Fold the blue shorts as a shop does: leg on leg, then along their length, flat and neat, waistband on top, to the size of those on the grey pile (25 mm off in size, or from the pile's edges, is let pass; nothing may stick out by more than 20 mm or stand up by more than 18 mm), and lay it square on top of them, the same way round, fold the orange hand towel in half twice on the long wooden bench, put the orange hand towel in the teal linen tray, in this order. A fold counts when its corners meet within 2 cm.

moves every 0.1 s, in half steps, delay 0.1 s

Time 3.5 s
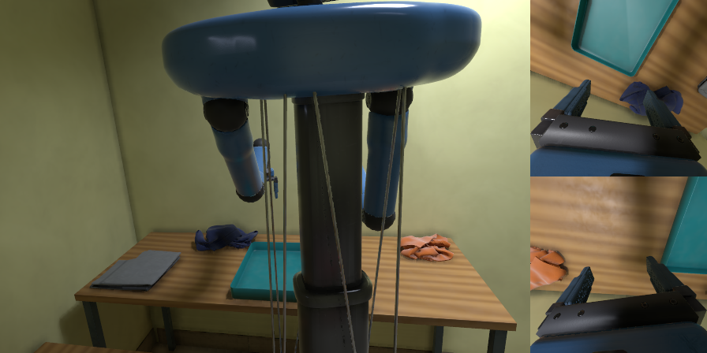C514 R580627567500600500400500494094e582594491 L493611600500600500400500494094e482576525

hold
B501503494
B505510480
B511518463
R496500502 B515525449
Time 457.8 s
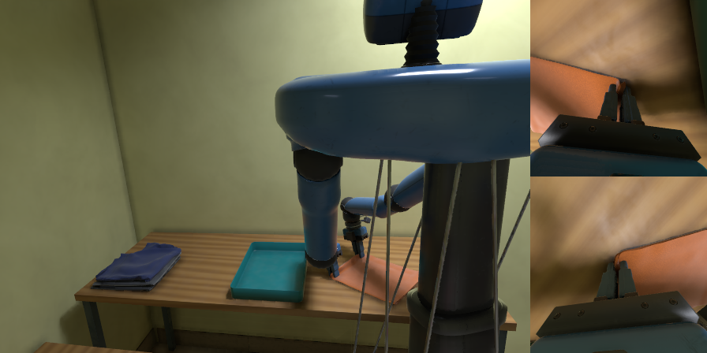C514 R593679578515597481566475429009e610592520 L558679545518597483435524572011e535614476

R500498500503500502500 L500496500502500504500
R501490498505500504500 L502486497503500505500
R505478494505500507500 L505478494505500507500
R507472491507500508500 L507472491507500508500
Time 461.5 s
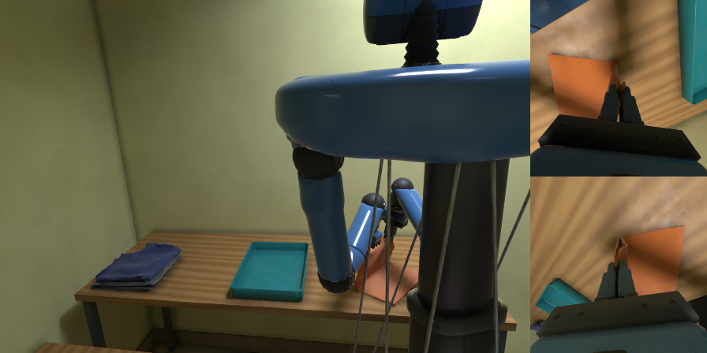C514 R614648555485598515566521428008e632622473 L578650523487598516434479572011e541621454

R518510481 L519510479
R518512481498500499500 L519512479498500499500
R519516479497500498500 L520514480497500495500
R518520481495500496500 L519516482495500493500
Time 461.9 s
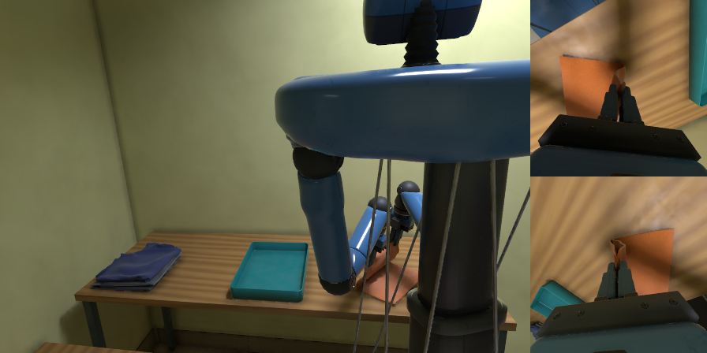C514 R619651550485598514566520428008e633623469 L583653518488598515433480572011e541621452

R516522482495500493500 L514518485495500496500
R515524484495500493500 L512522484495500496500
R514524485495498496500 L512524484494500495500
R515524484495500496500 L514524485495500493500
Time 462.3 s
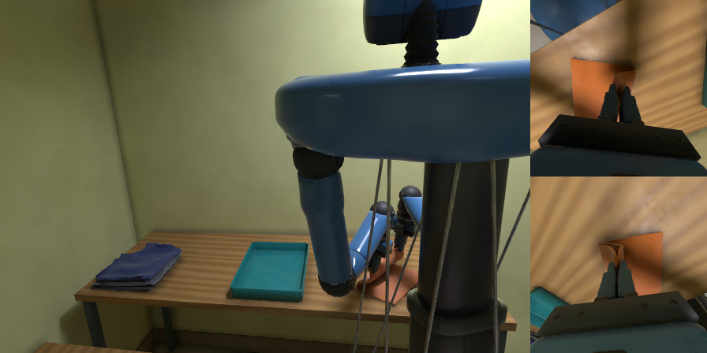C514 R622656547489599510567515427008e634623465 L586657515491599512433485573011e541622451

R515526484495500493500 L514522485495500493500
R514526485495500493500 L511522486495500496500
R513522487495500496500 L511522486495500496500
R513522487495500496500 L510522487495500496500
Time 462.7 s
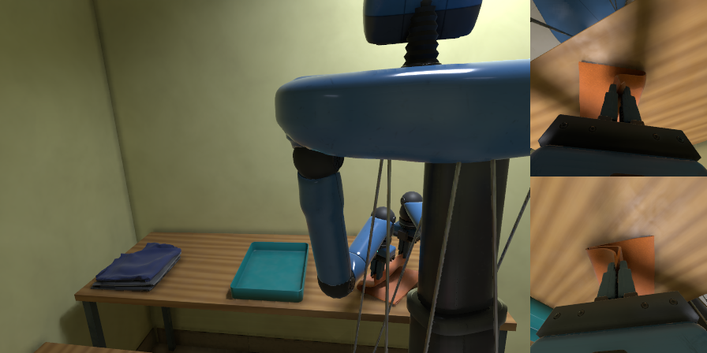C514 R626662543493600506567510427008e634623463 L589663512495600508432491573010e540622450

R511520489495500496500 L506518489497500498500
R509514492498500496500 L503512492497500498500
R505506497 L502506497
R501502498498500499500 L501502498
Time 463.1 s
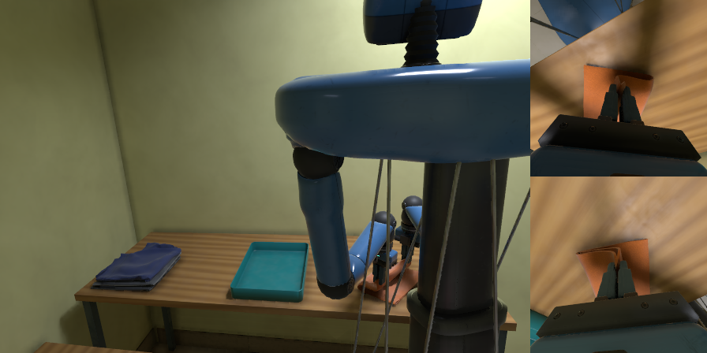C514 R628666541494600504568506427008e634623461 L591666510497600505432494573010e539622449

hold
hold
R503502500 L500500497
R504504498 L501502496
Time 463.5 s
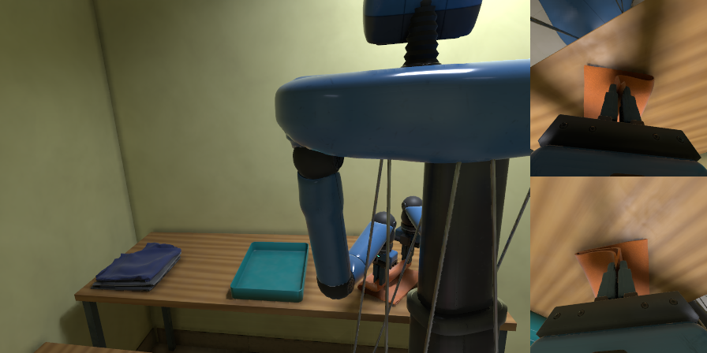C514 R628666541495600503568506427008e634623461 L591666510497600505432495573010e539622449

R504508495500500497500 L505506494500500497500
R507512495498500496500 L506510492
R509514492 L507512491497502498500
R510514490497500498500 L510512490497502498500
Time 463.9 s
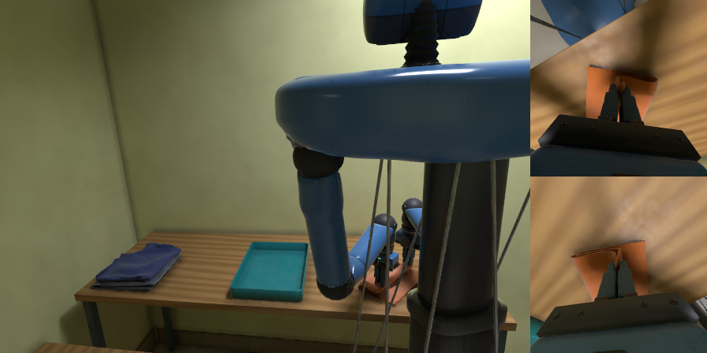C514 R629668540496600502568504427008e634623460 L592668508499600504432496573010e539622448

R509516489495500496500 L511514489497500498500
R507518491 L510516487497500498500
R506516492498500496500 L507514491
R505512494 L506510492500500497500
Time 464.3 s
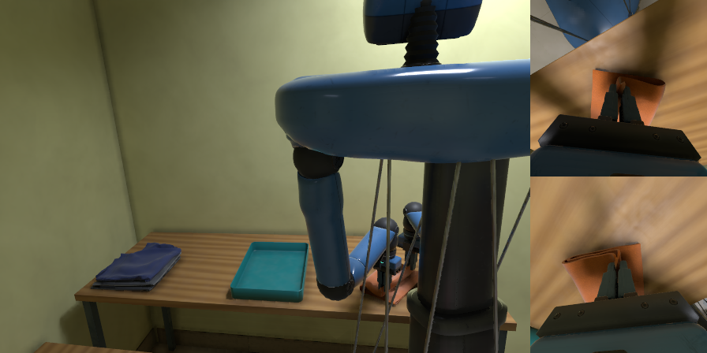C514 R631672538498600500568501426008e634623459 L594671506500600502433499574010e539622448

R504510495 L502508494
R504506495 L501506496498500499500
hold
R502502501
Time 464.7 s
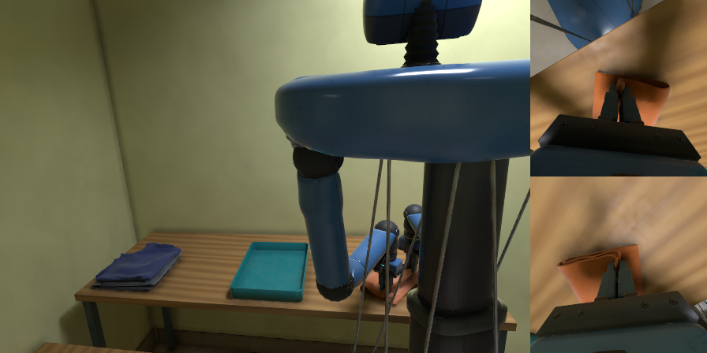C514 R632673537499600500568501426008e634623458 L595673505502600502432500574010e539622447

R502502501 L500500500
hold
R500500500498500499540 L500500500500500500540
R501502498498500499540 L501500498
R503502500498500499540 L502500497498500499500
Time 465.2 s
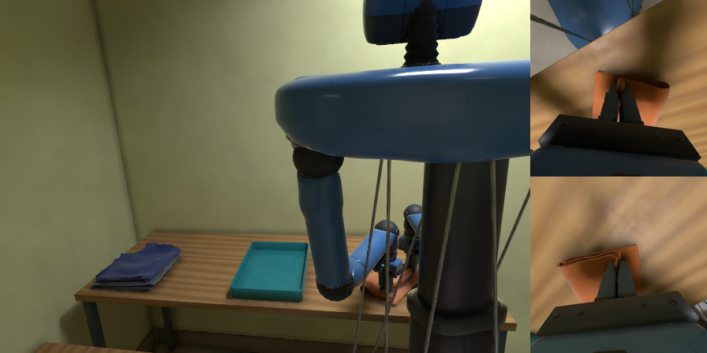C514 R632673537499600499568500426008e634624458 L595673505502600502432500574010e539622447

R504500498497500498540 L502500497
R507498498495500496540 L502498497497500498500
R507498495495500496500 L507498495495500496500
R507496495497500495500 L507498495495500496500
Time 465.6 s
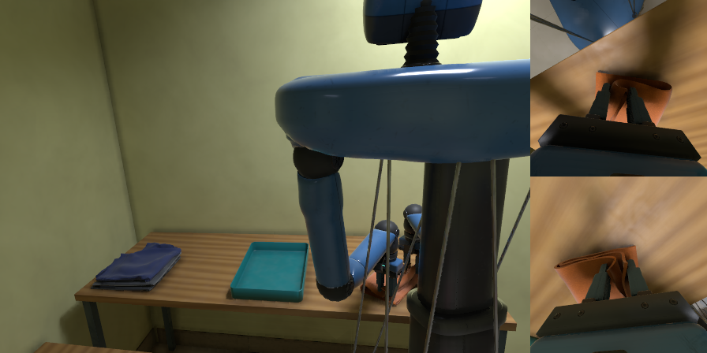C514 R632674537500600498568498426032e634624459 L595673505502600501433501574032e539622447

R507496495497500495500 L505498494495500496500
R507496495495500496500 L504498495495500496500
L502498497
R501500498 L502500497
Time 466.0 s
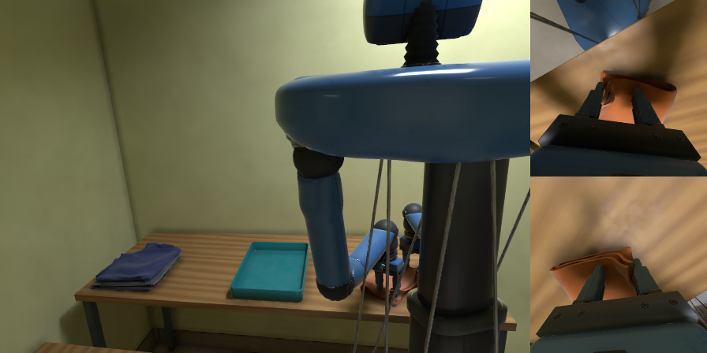C514 R634673535503600494568493427050e634623460 L597673503506600497433506574050e539622448

hold
hold
hold
R498500499500500500490 L501498498500500500460
R498500499500500500460 L502498497500500500460
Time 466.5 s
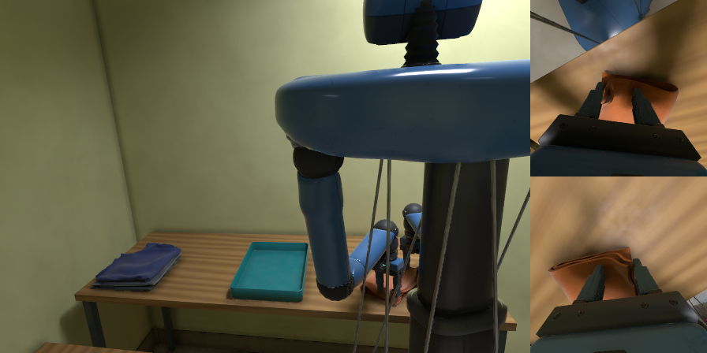C514 R634673535504600494567493427050e634623460 L597673503506600496433507574050e539622448

R500498497502500501490 L507498495502500501460
R500498497502500501460 L509498492502500501460
R500498497 L508498493502500501469
R500500497502498501500 L504500495
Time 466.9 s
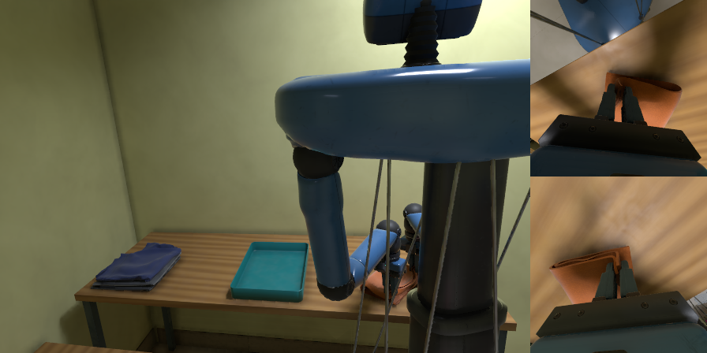C514 R634673535503600494568494426015e634623459 L599672502505600497433506574009e539622448

R498500499
R498500499500500500500
L500500500
hold
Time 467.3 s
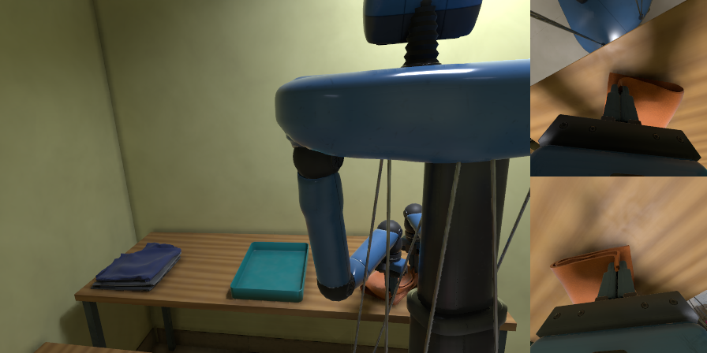C514 R634673534503600495568494427007e634624458 L599672501505600497433505574005e539622447

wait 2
R499498502 L499498502
R498494503502500501500 L498494503
R495492506503502502500 L493490505502498501500
R494490508503502502500 L489486507505498504500
R491486511505500504500 L487484510505500504500
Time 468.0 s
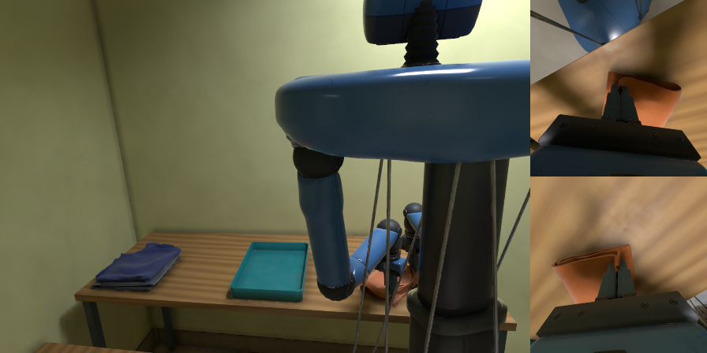C514 R633672535502600495568495427007e634623458 L598672502505600497432505574005e539622448

R489486511506500505500 L486484512503500505500
R486488515505500507500 L483484515505500507500
R485488516505500507500 L484486518506500505500
R486490515505500504500 L485490516506500505500
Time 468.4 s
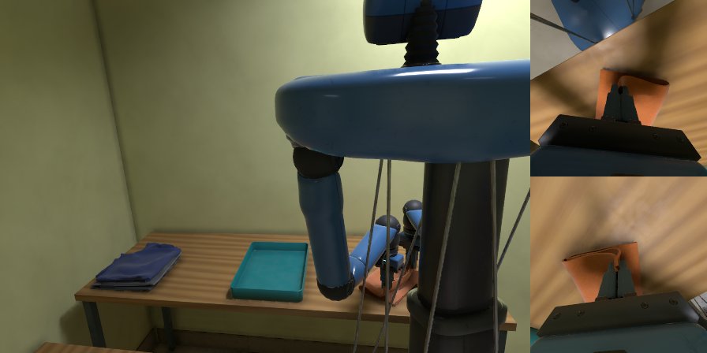C514 R631669538498600499568501426007e634623460 L595668505501600501432500573005e539622448

R487492513505500504500 L486494515
R491494508 L490496510503500502500
R495496506503500502500 L495498506
L498500503
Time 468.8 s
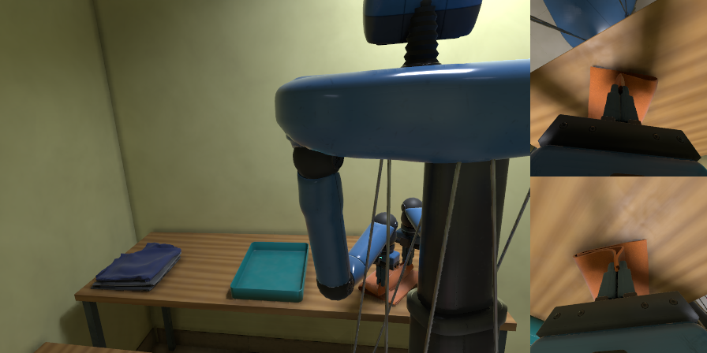C514 R628667541496600502568504426007e634623461 L592666508499600504432496573005e539622448

R500500500
hold
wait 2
R499498502 L500498500502500501500
R498494503 L500494503
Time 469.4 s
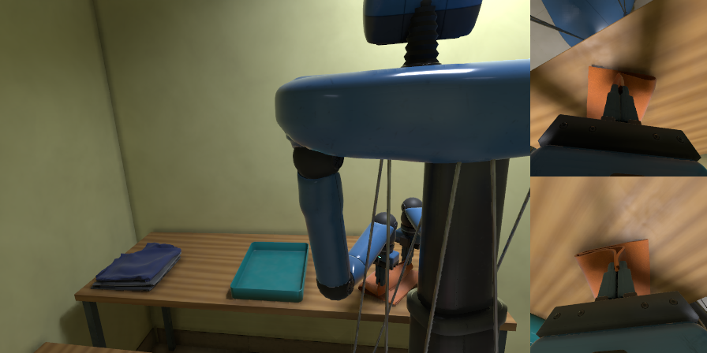C514 R628667541495600503568505426007e634623461 L592666508499600505432496573005e539622448

R495490506502500501500 L496490505502500504500
R493486509503500502500 L494486508503500505500
R490484513505500504500 L491482511505500504500
R489482511503500505500 L489480511505500504500
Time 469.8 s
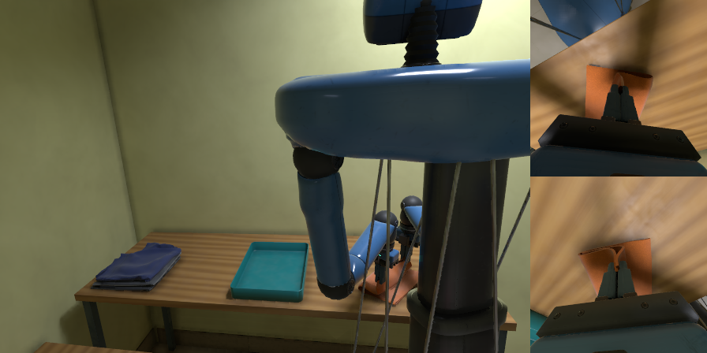C514 R627666542495600504568506427007e634623462 L591665509497600506432493573005e540622449

R489482511503500505500 L489482511503500505500
R489482514505502504500 L489484514503500505500
R488484516505502504500 L487484513505500504500
R488484516505500504500 L487484513505500504500
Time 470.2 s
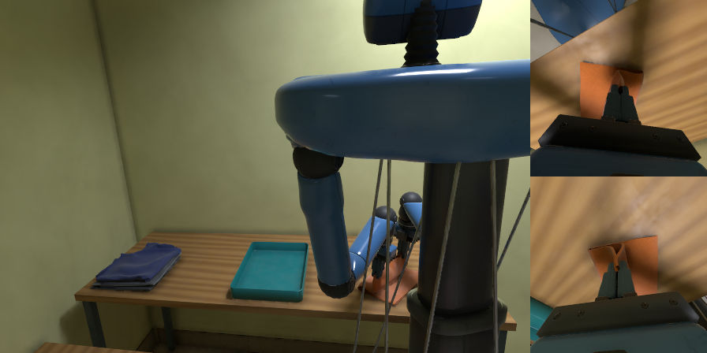C514 R625662545492599506567510427007e634623464 L589661512494599509432489573005e540622450

R487488513505500504500 L487486513505500504500
R489490511 L489488511505500504500
R491494508503500502500 L492492507
R493496505 L496496505
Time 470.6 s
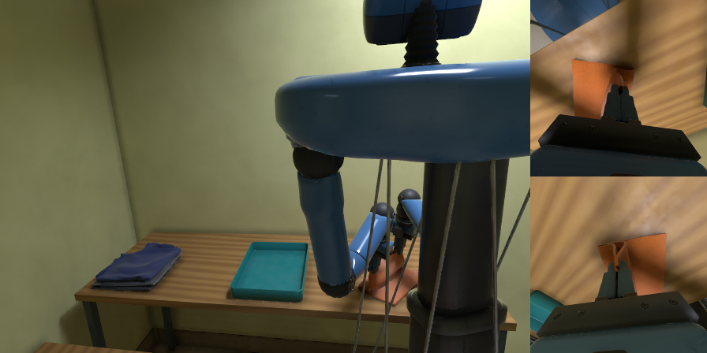C514 R622659548489599509566514427007e633623466 L586658515491599512433485572005e540622450

L499498502
hold
hold
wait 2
R500496500 L500496500
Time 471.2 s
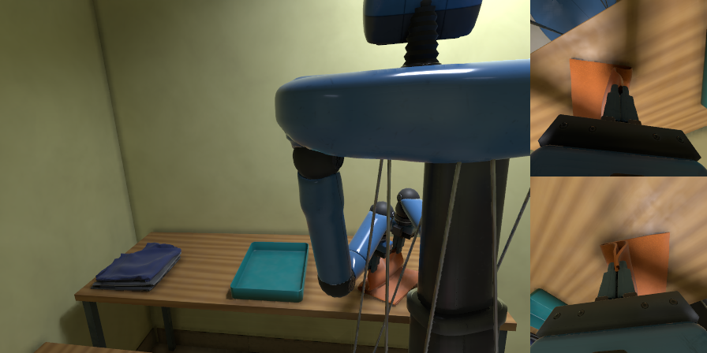C514 R621658549488599510566516427007e633623466 L586657515491599513433484572005e540622450

R500484500e500486500 L500484500e502486501
R500468500e500468500 L500468500e500468500
R500456500e500458500 L500456500e502458501
R501448498e500458503 L498448499e503458502
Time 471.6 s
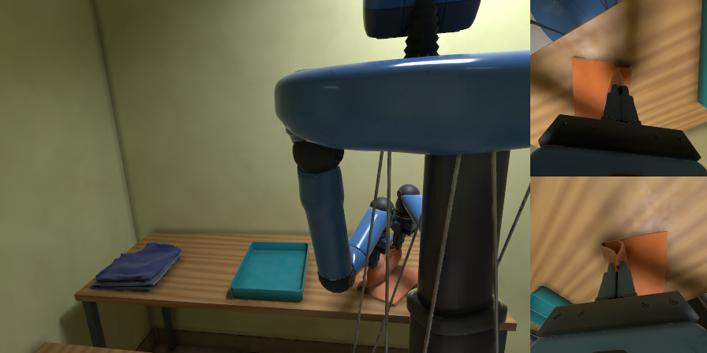C514 R621655549488599510566516427007e633620466 L586653515491599513433484572005e541618451

R501452498e500460503 L500452500e502460501
R500460500e500460500 L500460500e502460501
R500462500e500460500 L500462500e500460500
R500460500e500460500 L500460500e500460500
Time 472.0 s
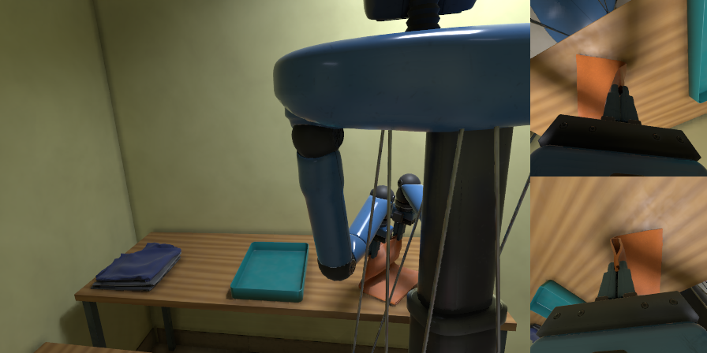C514 R621644549488599510566515427007e633611467 L585643515491599513433484572005e541609451

R500460500e500460500 L500460500e500460500
R500460500e500460500 L500460500e500460500
R500468500e500460497 L500468500e498460499
R500482500e501470496 L500482500e498470496
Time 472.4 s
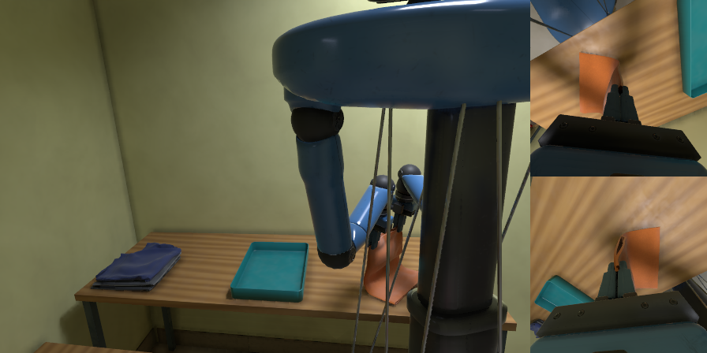C514 R621635549488599511566516427007e633602467 L586633515491599513433484572005e541600451

hold
hold
hold
hold
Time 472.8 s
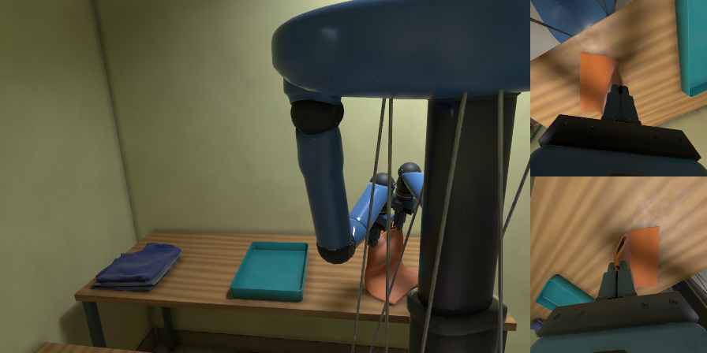C514 R621634549488599510566515427007e633598466 L586632515491599513433484572005e540597450

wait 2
R500496500 L497496500502502501500
R498492499503502502500 L496490502503504502500
R497484500505506504500 L492484507505504504500
R496480499506508505500 L488478509506506505500
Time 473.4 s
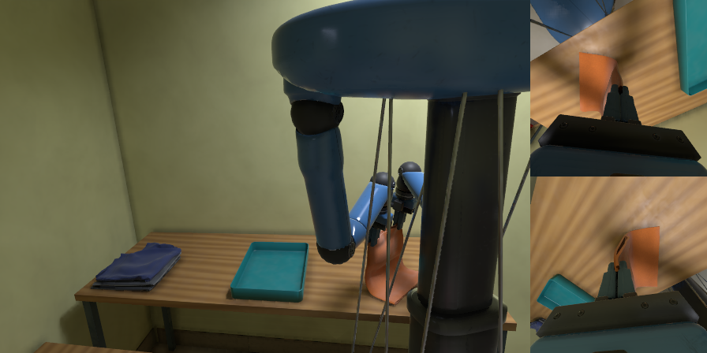C514 R621633549488599511566516427007e633598466 L585631516490599513434484573005e540597450

R496476499508508506500 L486474512509508507500
R496472499509510507500 L485470513509510507500
R496470499511512506500 L485468513509512507500
R496470499511510506500 L485468513512512507500
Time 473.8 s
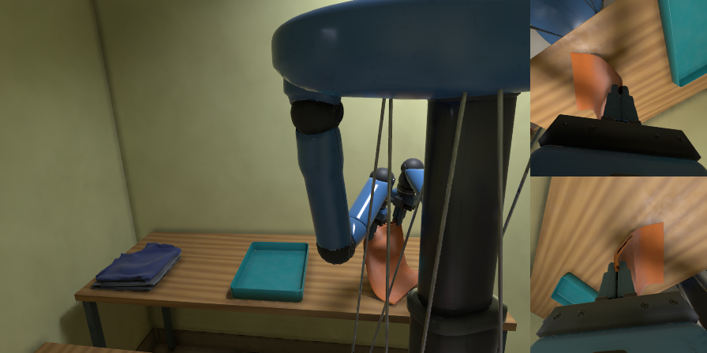C514 R620628549485597517561522424007e634598464 L583626518487597519438477575005e540597450

R496468499509510507500 L485468513512510507500
R497468498511512509500 L483466515509510507500
R497470498512512507500 L483466515509510507500
R497470498511510506500 L486468515511510506500
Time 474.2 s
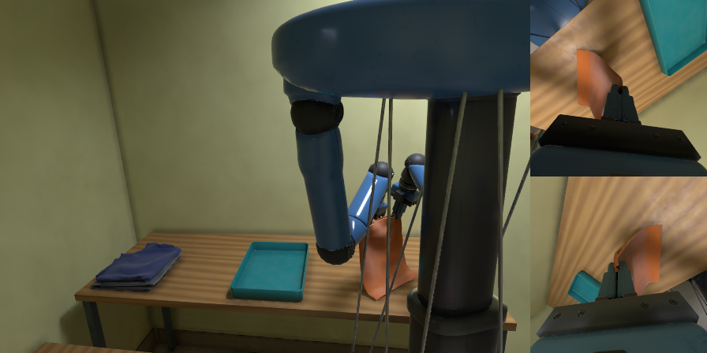C514 R619622549482595526553531421007e634598460 L579619521485595528446468578005e540597450

R496470499509510507500 L483470515511510509500
R496470499509510507500 L482468516511510509500
R494470501511510506500 L483468515511510506500
R496470502511510506500 L485468513511510506500
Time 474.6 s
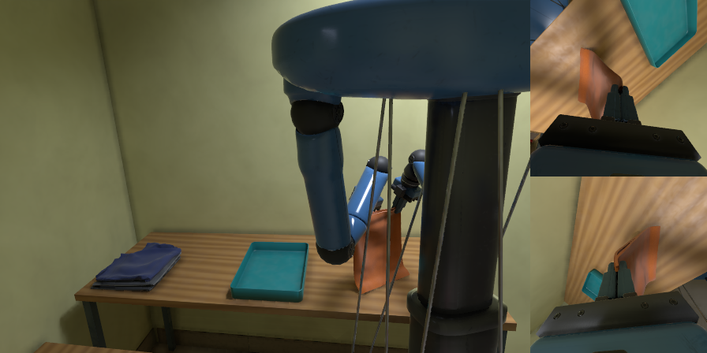C514 R619615548480592535545540420007e634599457 L576612524482591536454460579005e540597450

R497472500509510507500 L484470510509510507500
R497476500508510506500 L485474509508508506500
R497484500505506504500 L489482507506506505500
R500490500503504502500 L495488503
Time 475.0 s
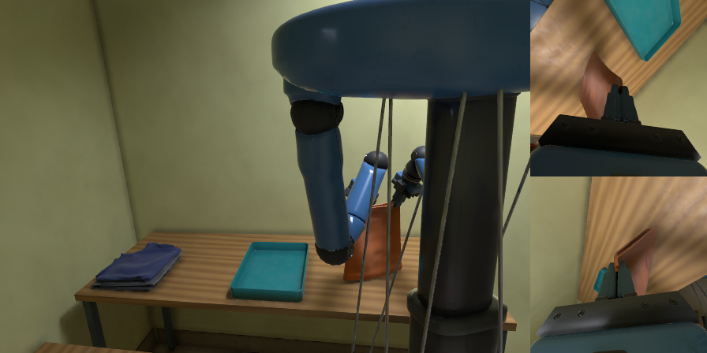C514 R618608549478587544536549420007e634599455 L572605527481587545463451579005e539597450

L499494502502502501500
hold
hold
hold
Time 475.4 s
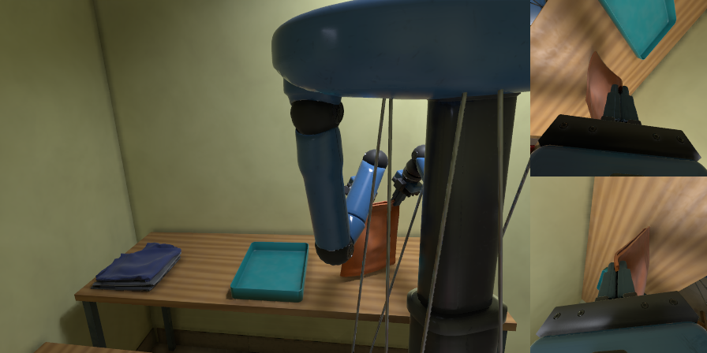C514 R617607549478587545534550420007e634599454 L571604528481586547465450579005e539597450

hold
hold
hold
hold
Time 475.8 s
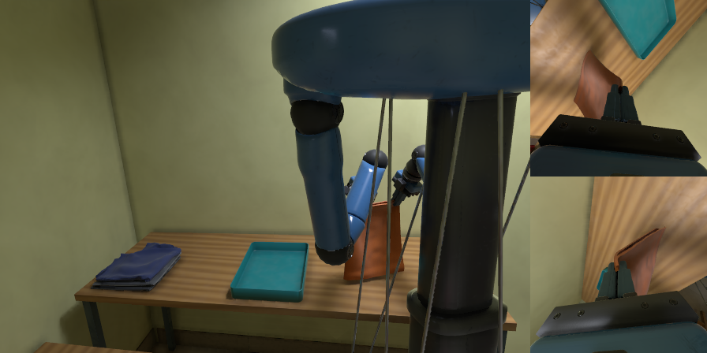C514 R617607549478587545534550420007e634599454 L571604528481586547465450579005e539597450

hold
hold
hold
hold
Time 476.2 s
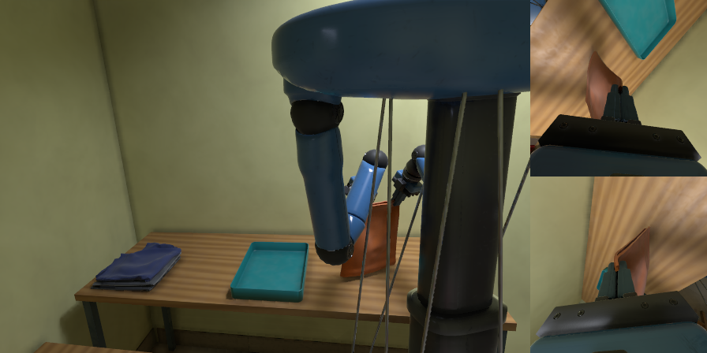C514 R617607549478587545534550420007e634599454 L571604528481586547465450579005e539597450

hold
hold
hold
hold
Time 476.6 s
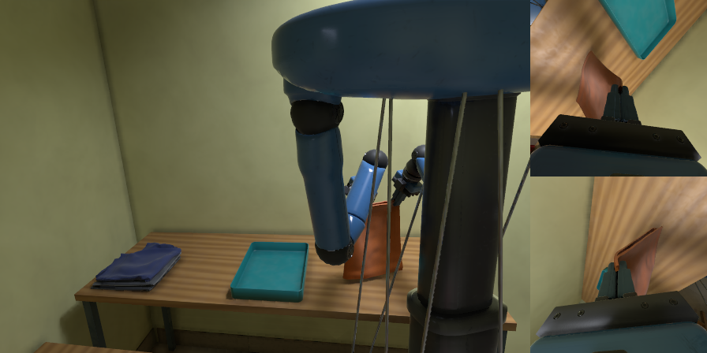C514 R617607549478587545534550420007e634599454 L571604528481586547465450579005e539597450

hold
hold
hold
hold
